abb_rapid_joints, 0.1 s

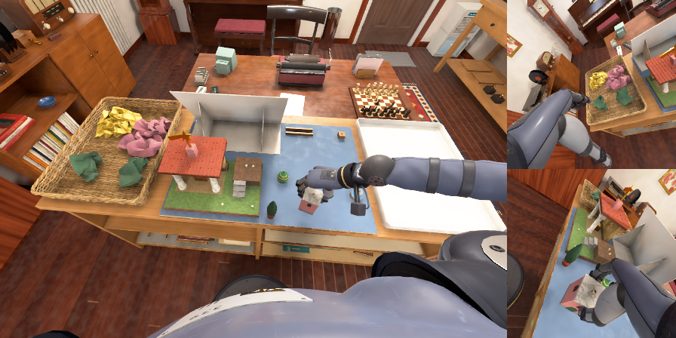R joints 52 81 -89 126 65 -27 -6, 362 -251 135, 1 0 -100, 59 81 1, 45, tips 15 14 124, 24 74 125, 7 74 125, -10 40 61, -21 39 55. L joints 7 72 39 117 80 -103 16, 397 463 464, 0 0 -100, -100 0 0, 96, tips 15 12 123, 21 -106 124, 4 -106 125, -13 -107 122, -28 -104 102. Torso joints 834. Base. Head -11 56. Camera 119 -14 713, 55 -11 -83, -20 -98 0
T_ROB_R: MoveAbsJ [51.8,81.3,-89.2,125.9,65.1,-27.2,-5.5], vmax, fine, tool0;
T_ROB_R: g_MoveTo 45.2;
T_ROB_R: Set_thumb [15.1,13.8,124.4];
T_ROB_R: Set_index [23.8,73.9,125.2];
T_ROB_R: Set_middle [6.7,74.1,124.7];
T_ROB_R: Set_ring [-9.7,40.1,60.7];
T_ROB_R: Set_little [-20.7,39.2,54.9];
T_ROB_L: MoveAbsJ [6.5,72.5,38.5,117.4,79.5,-102.8,16.2], vmax, fine, tool0;
T_ROB_L: g_MoveTo 96.0;
T_ROB_L: Set_thumb [15.0,12.0,123.1];
T_ROB_L: Set_index [21.1,-105.6,124.2];
T_ROB_L: Set_middle [4.0,-106.2,125.3];
T_ROB_L: Set_ring [-12.6,-106.9,121.5];
T_ROB_L: Set_little [-28.1,-104.4,102.2];
Set_torso [834.0];
Set_base [0.0,0.0,0.0];
Set_head [-11.5,56.1];

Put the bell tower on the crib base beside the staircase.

T_ROB_R: MoveAbsJ [52.8,79.6,-86.3,127.5,59.6,-31.7,6.1], vmax, fine, tool0;
T_ROB_R: g_MoveTo 30.4;
T_ROB_R: Set_thumb [15.9,28.5,122.8];
T_ROB_R: Set_index [22.9,65.2,123.6];
T_ROB_R: Set_middle [6.4,66.6,122.8];
T_ROB_R: Set_ring [-9.7,40.6,58.2];
T_ROB_R: Set_little [-20.6,39.7,53.2];
T_ROB_L: MoveAbsJ [6.5,72.5,38.4,117.3,79.5,-102.7,16.2], vmax, fine, tool0;
